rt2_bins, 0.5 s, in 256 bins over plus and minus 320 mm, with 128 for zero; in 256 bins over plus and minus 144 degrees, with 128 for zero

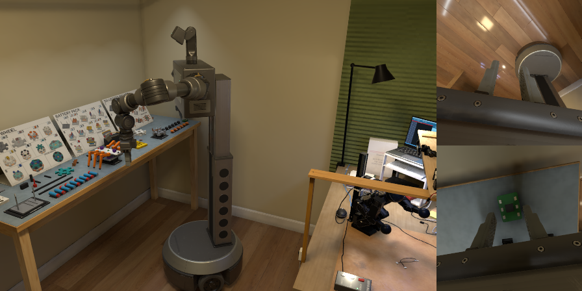R -41 -847 37, -17 -24 -96, -80 60 -1, 45. L 447 371 200, 0 0 -100, -17 -99 0, 34. Base. Camera 444 2007 900, -25 -90 -36, -96 26 0

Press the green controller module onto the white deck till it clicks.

0 128 128 121 128 128 128 150 128 128 128 128 128 128 176 128 128 128
